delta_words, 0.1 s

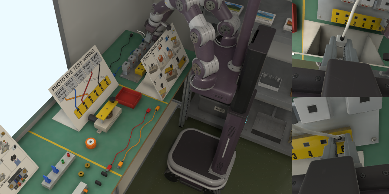R 66 1382 1760, -18 98 10, 46 0 89, 18. L 31 1167 1557, -22 97 11, 46 0 89, 17. Base. Camera 1456, 1 73 68, 100 -1 0

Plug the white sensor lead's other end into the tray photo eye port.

R right 10 down 2 near 6 tipnear 3 tipright 5 close 18 L right 0 close 17 B500500500
